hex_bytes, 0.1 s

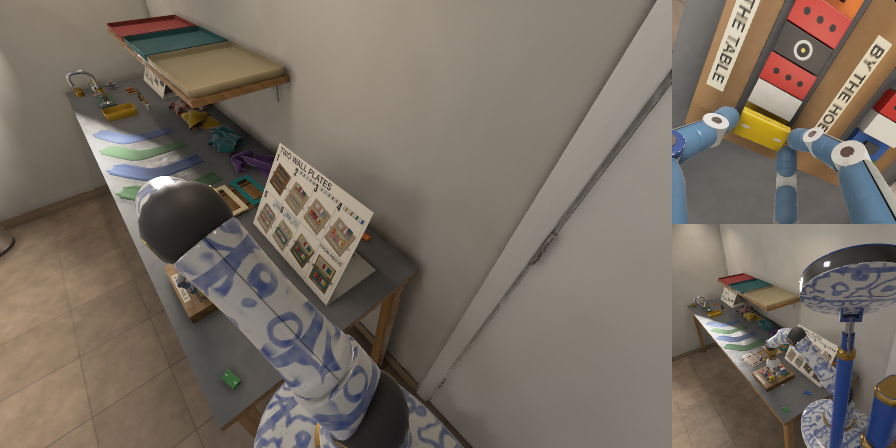R -335 669 463, 0 100 4, 78 -3 62, 32, tips 0 -50 147, 9 7 148, -8 7 147. Base. Head -39 45. Camera 743, 0 70 71, 100 0 0

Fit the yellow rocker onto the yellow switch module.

7FC8048367F8809804CCA800800800800800800800800800800800800800800
